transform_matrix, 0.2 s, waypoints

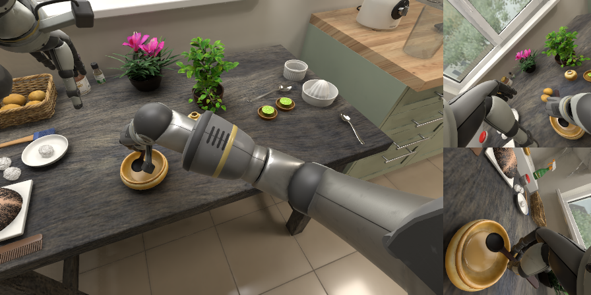R 639 22 75, 34 -24 -91, 57 82 0, 6, tips 13 29 104, 20 47 106, 4 48 106, -9 36 47, -18 35 42. L 592 81 306, 0 0 -100, -100 0 0, 81, tips 13 10 103, 18 -89 104, 3 -89 105, -11 -90 102, -24 -88 86. Camera 196 -27 530, 62 -23 -75, -35 -94 0
right matrix: -0.744 0.572 0.344 0.639 0.520 0.820 -0.238 0.022 -0.418 0.002 -0.908 0.075; gripper: 0.006; thumb: 0.013 0.029 0.104; index: 0.020 0.047 0.106; middle: 0.004 0.048 0.106; ring: -0.009 0.036 0.047; little: -0.018 0.035 0.042
left matrix: 0.000 -1.000 0.000 0.592 -1.000 0.000 0.000 0.081 0.000 0.000 -1.000 0.306; gripper: 0.081; thumb: 0.013 0.010 0.103; index: 0.018 -0.089 0.104; middle: 0.003 -0.089 0.105; ring: -0.011 -0.090 0.102; little: -0.024 -0.088 0.086

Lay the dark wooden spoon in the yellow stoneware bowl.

right matrix: -0.745 0.572 0.344 0.639 0.520 0.820 -0.238 0.022 -0.418 0.002 -0.908 0.073; gripper: 0.000; thumb: 0.014 0.041 0.100; index: 0.020 0.041 0.104; middle: 0.004 0.041 0.103; ring: -0.009 0.036 0.046
left matrix: 0.001 -1.000 0.000 0.592 -1.000 -0.001 0.000 0.081 0.000 0.000 -1.000 0.306
